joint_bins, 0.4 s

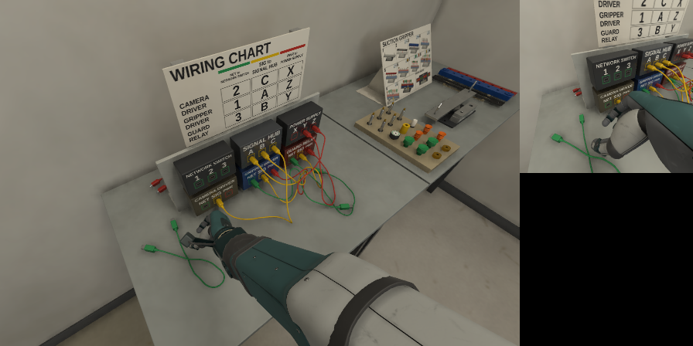R joints -89 15 125 -8 63, 34 552 140, -53 42 -74, 73 67 -14, 16, tips 15 25 125, 15 69 125, 6 43 74. Torso joints 598. Base. Head 53 49. Camera -12 235 698, 40 52 -75, 79 -61 0

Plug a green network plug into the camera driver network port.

128 128 128 128 128 41 128 128 128 128 128 128 128 128 128 128 40 131 114 128 128
